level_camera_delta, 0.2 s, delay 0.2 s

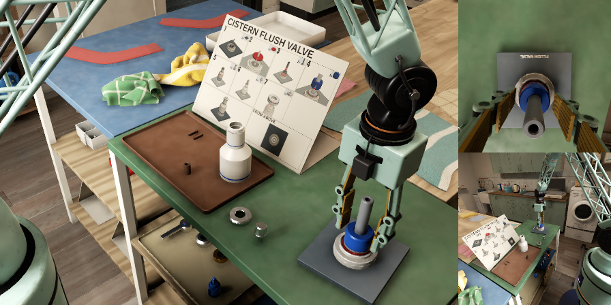R 265 703 659, 0 100 1, 68 1 -74, 71. Camera 793, 0 61 79, 100 0 0

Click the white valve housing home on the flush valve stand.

R499433500500500500500
